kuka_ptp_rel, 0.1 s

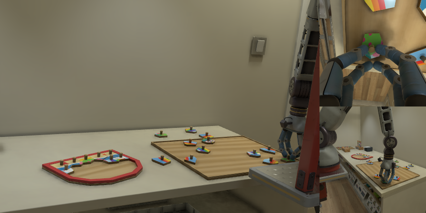R joints 32 33 133 0 14 -42, 606 -209 33, 0 0 -100, 99 17 0, 11, tips 18 -15 146, 18 12 146, -18 8 146, -18 -8 147. Torso joints 429. Camera -451 1001 478, 84 -50 -20, -49 -87 9

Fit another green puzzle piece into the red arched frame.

PTP_REL {A1 -0.09, A2 -1.10, A3 0.18, A4 0.01, A5 0.93, A6 0.09}
GRIP(8.2)
SET_thumb({thumb_x 0.0, thumb_y 2.4, thumb_z -0.9})
SET_index({index_x 0.0, index_y -3.5, index_z -1.1})
SET_middle({middle_x 0.0, middle_y -1.5, middle_z -1.4})
SET_ring({ring_x 0.0, ring_y 1.0, ring_z -1.4})
